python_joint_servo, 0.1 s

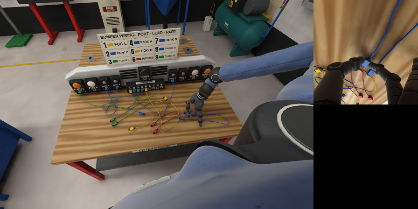R joints 80 83 -122 111 -39 -7 -61, 499 -547 893, 13 21 -97, -98 15 -10, 64, tips 0 -14 175, 15 126 155, -15 18 178. Torso joints 943. Base. Head -30 53. Camera 119 -49 1751, 52 -30 -80, -51 -86 0
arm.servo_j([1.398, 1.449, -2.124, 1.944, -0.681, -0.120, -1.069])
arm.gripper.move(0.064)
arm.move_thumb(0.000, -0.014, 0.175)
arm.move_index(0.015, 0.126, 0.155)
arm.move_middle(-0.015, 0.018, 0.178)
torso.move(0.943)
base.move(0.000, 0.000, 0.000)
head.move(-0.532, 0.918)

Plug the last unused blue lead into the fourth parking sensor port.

arm.servo_j([1.421, 1.484, -2.098, 1.970, -0.734, -0.113, -1.069])
arm.gripper.move(0.049)
arm.move_thumb(0.000, -0.007, 0.173)
arm.move_middle(-0.015, 0.007, 0.174)
